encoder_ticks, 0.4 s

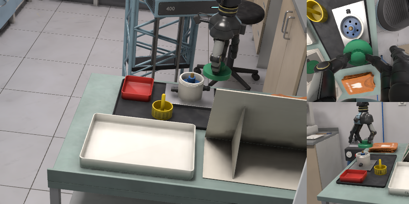R joints 46 38 56 108 -38 56 -116, 674 -45 150, -1 0 -100, -81 59 0, 36, tips 0 -30 175, 30 96 176, 0 29 178, -30 95 176. Torso joints 490. Camera 2030 -696 920, -80 26 -54, 26 96 8
2567,2475,2685,3276,1617,2684,728,36,0,-30,175,30,96,176,0,29,178,-30,95,176,490

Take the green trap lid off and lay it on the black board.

2433,2507,2593,3267,1608,2623,968,21,0,-5,166,30,96,176,0,-10,161,-30,95,176,490
